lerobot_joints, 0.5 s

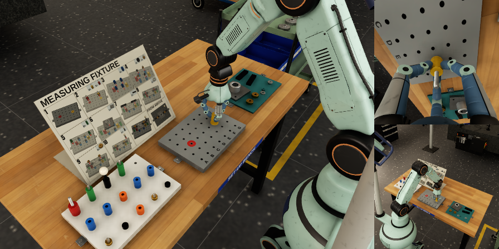R joints 12 27 112 3 34 29, 433 -95 898, 0 0 -100, 73 -68 0, 19, tips 0 -17 147, 15 9 146, -14 9 146. Torso joints 281. Base. Camera 4 610 1619, 45 -57 -69, -78 -63 1
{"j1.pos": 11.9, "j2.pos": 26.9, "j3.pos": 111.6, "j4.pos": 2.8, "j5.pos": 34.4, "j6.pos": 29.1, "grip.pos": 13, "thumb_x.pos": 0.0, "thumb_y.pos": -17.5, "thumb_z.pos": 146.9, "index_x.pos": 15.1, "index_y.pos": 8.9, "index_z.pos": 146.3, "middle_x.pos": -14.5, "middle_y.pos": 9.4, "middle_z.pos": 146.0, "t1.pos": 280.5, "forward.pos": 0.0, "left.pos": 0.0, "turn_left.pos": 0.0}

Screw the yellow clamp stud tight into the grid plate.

{"j1.pos": 12.0, "j2.pos": 26.8, "j3.pos": 111.7, "j4.pos": 3.2, "j5.pos": 34.2, "j6.pos": 92.3, "grip.pos": 3, "thumb_x.pos": 0.0, "thumb_y.pos": -0.9, "thumb_z.pos": 138.1, "index_x.pos": -1.9, "index_y.pos": -4.0, "index_z.pos": 135.9, "middle_x.pos": 1.6, "middle_y.pos": -3.0, "middle_z.pos": 135.2, "t1.pos": 280.6, "forward.pos": 0.0, "left.pos": 0.1, "turn_left.pos": 0.0}
